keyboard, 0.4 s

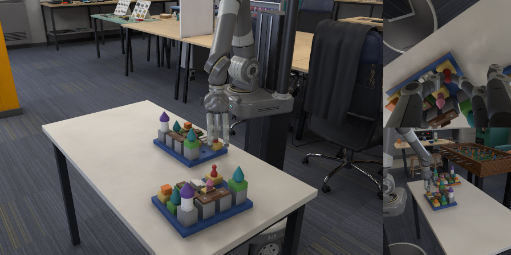R 97 597 1241, -1 100 -8, 5 -8 -100, 7, tips 0 -16 176, 30 103 173, 0 15 178, -30 95 176. Base. Camera 684, 0 42 91, 100 0 0

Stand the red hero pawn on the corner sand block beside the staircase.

> d1 f4 w1 x7
